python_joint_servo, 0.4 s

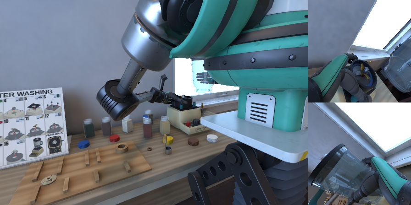R joints 42 82 -66 105 -160 -36 -42, 460 -215 279, -1 100 -4, 100 1 1, 96, tips 15 -19 120, 20 110 122, 3 110 124, -13 108 121, -28 101 104. L joints 43 22 -59 76 103 -25 14, 525 -106 141, -23 -90 -38, -97 24 0, 96, tips 15 21 118, 21 -115 119, 4 -116 120, -12 -116 116, -28 -113 96. Torso joints 337. Base. Camera -214 372 343, 90 -36 -24, -38 -92 -3
right.servo_j([0.735, 1.439, -1.154, 1.838, -2.795, -0.624, -0.725])
right.gripper.move(0.096)
right.move_thumb(0.015, -0.019, 0.120)
right.move_index(0.020, 0.110, 0.122)
right.move_middle(0.003, 0.110, 0.124)
right.move_ring(-0.013, 0.108, 0.121)
right.move_little(-0.028, 0.101, 0.104)
left.servo_j([0.758, 0.385, -1.038, 1.325, 1.796, -0.432, 0.250])
left.gripper.move(0.096)
left.move_thumb(0.015, 0.021, 0.118)
left.move_index(0.021, -0.115, 0.119)
left.move_middle(0.004, -0.116, 0.120)
left.move_ring(-0.012, -0.116, 0.116)
left.move_little(-0.028, -0.113, 0.096)
torso.move(0.337)
base.move(0.000, 0.000, 0.000)

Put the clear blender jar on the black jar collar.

right.servo_j([1.259, 1.278, -1.640, 1.673, -2.868, -0.741, -0.592])
right.move_thumb(0.013, 0.015, 0.124)
right.move_index(0.020, 0.074, 0.128)
right.move_middle(0.005, 0.095, 0.125)
right.move_ring(-0.012, 0.096, 0.124)
right.move_little(-0.029, 0.099, 0.105)
left.servo_j([0.762, 0.389, -1.041, 1.331, 1.794, -0.431, 0.258])
left.move_thumb(0.015, 0.021, 0.117)
left.move_middle(0.004, -0.115, 0.120)
left.move_little(-0.028, -0.112, 0.096)
torso.move(0.335)
